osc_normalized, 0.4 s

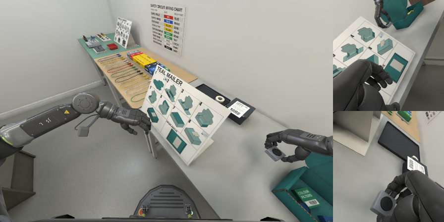R 257 -412 970, -3 -3 -100, 90 44 -4, 39, tips 15 19 125, 21 73 125, 4 73 125, -12 67 121, -28 69 109. L 340 114 967, 0 -26 -96, 0 96 -26, 38, tips 15 -20 124, 21 -73 125, 4 -73 125, -12 -73 121, -28 -75 109. Base. Camera 89 0 1384, 67 1 -74, 1 -100 0

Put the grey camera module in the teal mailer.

[-0.365, -0.268, -0.063, -0.020, 0.011, 0.003, 0.49, 0.000, 0.000, 0.000, 0.000, 0.000, 0.000, 0.000, 0.000, 0.000, 0.000, 0.000, 0.000, 0.000, 0.000, 0.000, -0.002, 0.000, 0.001, 0.000, 0.000, 0.000, 0.21, 0.000, 0.000, 0.000, 0.000, 0.000, 0.000, 0.000, 0.000, 0.000, 0.000, 0.000, 0.000, 0.000, 0.000, 0.000, 0.000, 0.000, 0.000]
